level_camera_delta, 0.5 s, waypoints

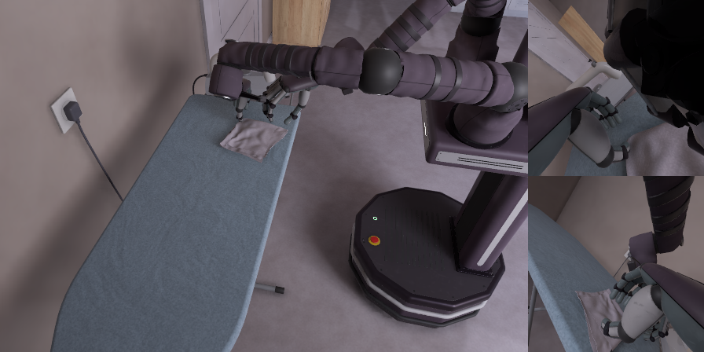R 38 665 890, -44 89 -14, -85 -46 -27, 36, tips 15 16 139, 21 67 140, 4 68 140, -13 68 136, -28 71 121. L -72 723 1001, -4 98 22, -18 21 -96, 35, tips 15 -17 139, 20 -67 141, 4 -68 141, -13 -68 136, -27 -71 120. Camera 1622, -1 71 71, 100 1 0

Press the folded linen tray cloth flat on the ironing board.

R465513457495495518499t500500500i500500500m500500500l500500500 L501503501501500500499t501500501i500500500m500500500r500500500l500500500
